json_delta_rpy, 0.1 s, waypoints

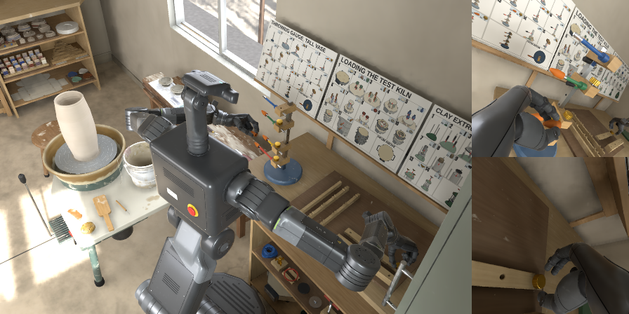R 387 -587 57, -18 -31 -94, 86 -50 0, 36, tips 15 22 124, 24 72 125, 6 73 125, -10 40 66, -22 39 59. L 433 161 206, -13 -94 -31, -97 19 -14, 9, tips 15 -35 124, 24 -57 126, 7 -60 125, -10 -42 57, -22 -41 52. Base. Camera -620 -736 1315, 54 51 -67, 69 -73 0

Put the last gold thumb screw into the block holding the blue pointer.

{"right": {"position": {"x": 0.0, "y": 0.0, "z": -20.0}, "rotation": {"roll": 0.7, "pitch": -0.7, "yaw": 0.0}, "grip": 0.26, "thumb": {"thumb_x": 0.0, "thumb_y": 6.0, "thumb_z": 0.0}, "index": {"index_x": 0.0, "index_y": -4.0, "index_z": 0.0}, "middle": {"middle_x": 0.0, "middle_y": -5.0, "middle_z": 0.0}, "ring": {"ring_x": -0.1, "ring_y": 0.6, "ring_z": 0.2}, "little": {"little_x": 0.3, "little_y": -0.5, "little_z": 0.1}}, "left": {"position": {"x": -0.7, "y": 0.3, "z": 0.0}, "grip": 0.00, "thumb": {"thumb_x": 1.7, "thumb_y": -8.6, "thumb_z": -2.6}, "index": {"index_x": -1.4, "index_y": 5.9, "index_z": -2.0}, "middle": {"middle_x": -0.1, "middle_y": 2.6, "middle_z": -1.1}, "ring": {"ring_x": -0.1, "ring_y": -0.2, "ring_z": 0.7}, "little": {"little_x": 0.5, "little_y": 0.4, "little_z": 0.4}}, "base": {"forward": 0.2, "left": 0.0, "turn_left": 0.1}}
